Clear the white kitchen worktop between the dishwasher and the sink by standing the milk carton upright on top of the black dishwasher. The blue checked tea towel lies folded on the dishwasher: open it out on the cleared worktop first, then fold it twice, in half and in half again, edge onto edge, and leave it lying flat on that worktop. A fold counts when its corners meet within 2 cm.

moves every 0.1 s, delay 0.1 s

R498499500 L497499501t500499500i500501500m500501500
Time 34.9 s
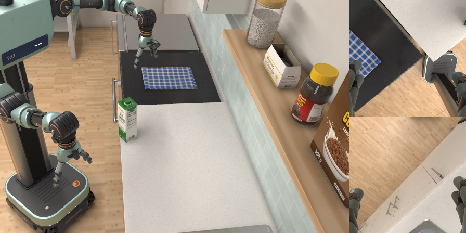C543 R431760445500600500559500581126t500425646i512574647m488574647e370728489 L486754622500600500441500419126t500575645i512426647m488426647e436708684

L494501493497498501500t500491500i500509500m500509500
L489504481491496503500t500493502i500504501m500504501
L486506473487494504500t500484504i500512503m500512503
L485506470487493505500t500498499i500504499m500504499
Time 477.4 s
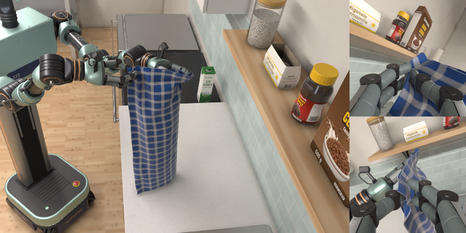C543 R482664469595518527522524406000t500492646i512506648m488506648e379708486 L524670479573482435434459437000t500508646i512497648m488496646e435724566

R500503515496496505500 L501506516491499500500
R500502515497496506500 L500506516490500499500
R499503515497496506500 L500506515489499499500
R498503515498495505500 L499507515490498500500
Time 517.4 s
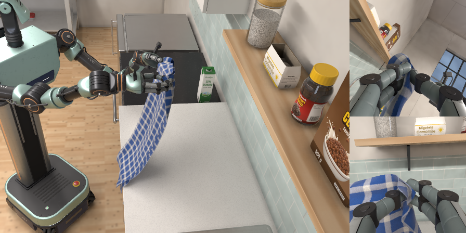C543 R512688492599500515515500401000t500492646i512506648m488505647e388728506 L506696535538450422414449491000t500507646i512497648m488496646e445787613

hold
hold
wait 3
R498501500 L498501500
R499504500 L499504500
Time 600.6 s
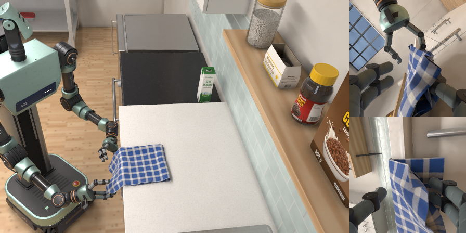C543 R457836483594469516531595505061t500460646i512538647m488538647e339831517 L451839522508494401571571501039t500528645i512472646m488472647e382837628

R499500501500501498500t500499500i500501500m500501500 Lt500495500i500505500m500505500
R499501501500501498500 Lt500495500i500505500m500505500
R499501501500500498500i500501500m500501500 Lt500495500i500505500m500505500
R500501500501500498500i500501500 Lt500495500i500505500m500505500
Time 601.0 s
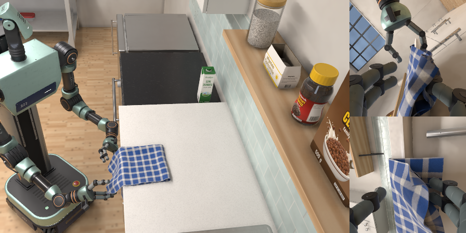C543 R457836483593466515533594505062t500460646i512539647m488539647e340831517 L451839522508494401571571501028t500523645i512477646m488478647e382837628

R500501500501500498500t500499500i500501500m500501500 Lt500495500i500505500m500505500
R499500501500500498500m500501500 Lt500495500i500505500m500505500
R499500501500500498500i500501500m500501500 Lt500495500i500505500m500505500
R499501501500501498500m500501500 Lt500495500i500505500m500505500
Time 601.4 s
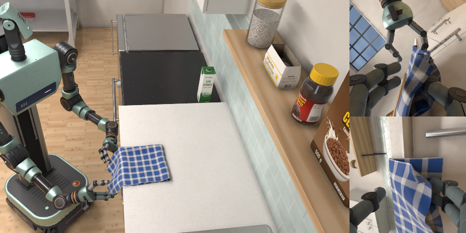C543 R457837483592463515536593505063t500459646i512540647m488540647e341830516 L451839522508494401571571501016t500517645i512483646m488484647e382837628

R499501501500501498500t500499500i500501500m500501500 Lt500495500i500505500m500505500
R499501501501500498500i500501500 Lt500495500i500505500m500505500
R499500500500500498500 Lt500495500i500505500m500505500
R499500500500500498500 Lt500495500i500505500m500505500
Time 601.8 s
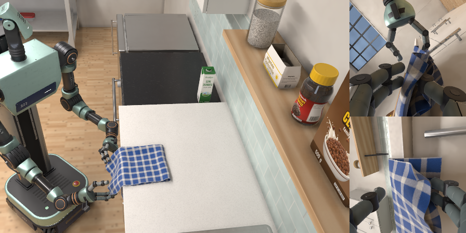C543 R457838483591461514539592506065t500458646i512540647m488540646e342830515 L451839522508494401571571501005t500511645i512489647m488489647e382837628

R499500501 Lt500495500i500505500m500505500
Lt500495500i500505500m500505500
Lt500495500i500505500m500506500
Lt500494499i500506499m500507499
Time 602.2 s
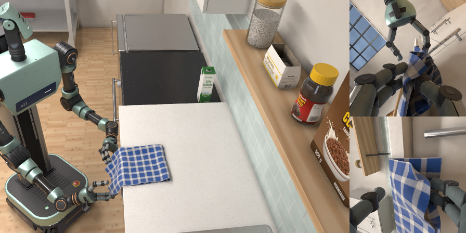C543 R457838483590459514540591506065t500458646i512540647m488540646e343829515 L451839522508494401571571501000t500507646i512493647m488493648e382837628

Lt500498499i500507499
Lt500491496i500507497m500508496
R499501500 L499498501t500484492i500512494m500513494
R499505500e501505499 Lt500478489i500516492m500517492e500506500
R499509500e501512500 Le500512500
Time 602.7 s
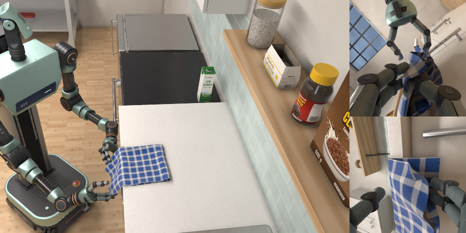C543 R457839483590459514540591506065t500458646i512540647m488540646e343829515 L451839523508493401571571501000t500507647i512494648m488495648e382837628

R499512500e500515500 L499499500t500479489e500516499
R500514501e501516500 Le500516499
R499515501e501516500 Lm500516492e501516499
R499513500e501515500 Le501515499
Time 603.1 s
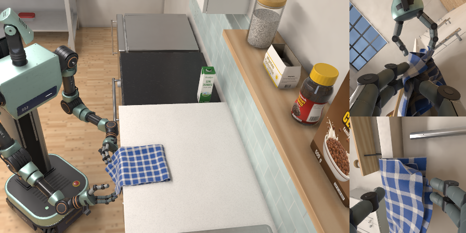C543 R457845483590459514540591506065t500458646i512540647m488540646e343835515 L450839522508494401571571501000t500506647i512494648m488495648e381843628

R499510500e501512499 Le501512499
R499506501e501507499 L499500500
R499502501e501503499
L499499501
